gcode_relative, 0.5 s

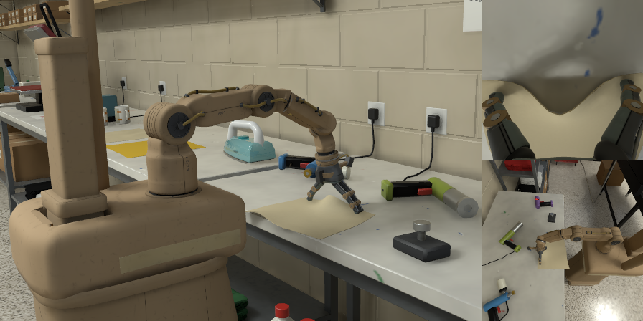R 526 19 1, 17 1 -98, 14 -99 2, 106, tips 0 -85 107, 10 80 112, -10 84 109. Camera -465 -1129 445, 51 83 -20, 85 -53 -4

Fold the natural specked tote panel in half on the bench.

G91 G1 X-1.3 Y-0.1 Z3.5
M100 (thumb) 0.0 10.8 5.2
M100 (index) 0.0 -9.4 4.6
M100 (middle) 0.0 -10.0 3.3
